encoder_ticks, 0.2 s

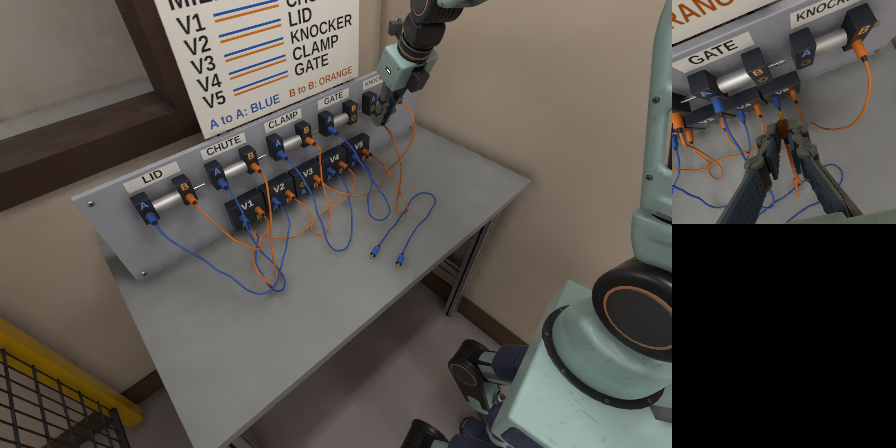R joints 24 20 -1 98 7 38 -14, 577 -239 1015, 40 -12 -91, -27 -96 0, 12. Torso joints 303. Camera 179 384 1420, 46 -51 -72, -77 -64 -4
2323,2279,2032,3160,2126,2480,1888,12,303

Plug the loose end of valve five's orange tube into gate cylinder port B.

2346,2340,2062,3092,2153,2490,1814,0,303
